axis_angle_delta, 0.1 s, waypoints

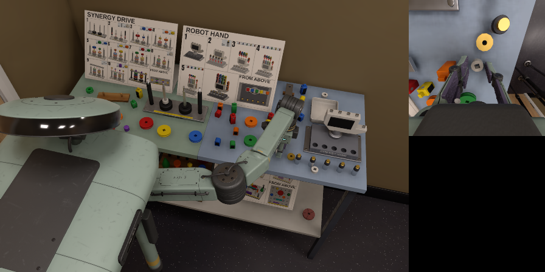R 603 -496 25, 0 0 -100, -100 0 0, 35. Base. Camera -271 -419 1175, 60 15 -79, 25 -97 0

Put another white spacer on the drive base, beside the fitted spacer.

position: 0.0 0.0 0.0; rotation: 0.50 0.86 0.14 0.4; gripper: 0.0
base: 0.0 0.0 0.0
